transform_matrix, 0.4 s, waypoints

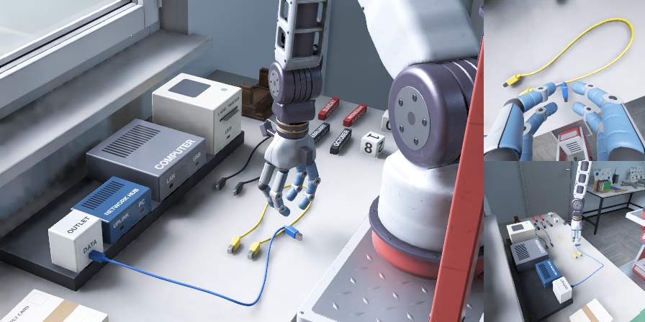R 543 -281 809, -1 2 -100, -43 -90 -1, 24, tips 18 -20 146, 18 20 147, -18 20 147, -18 -20 147. Base. Camera 20 898 1661, 40 -76 -51, -88 -48 2
matrix: 0.904 -0.427 -0.014 0.543 -0.426 -0.904 0.017 -0.281 -0.020 -0.009 -1.000 0.809; gripper: 0.024; thumb: 0.018 -0.020 0.146; index: 0.018 0.020 0.147; middle: -0.018 0.020 0.147; ring: -0.018 -0.020 0.147
base: 0.000 0.000 0.000

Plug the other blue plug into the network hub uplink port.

matrix: 0.898 -0.441 -0.004 0.546 -0.441 -0.898 0.001 -0.282 -0.004 0.001 -1.000 0.810; index: 0.018 0.020 0.146; ring: -0.018 -0.019 0.147
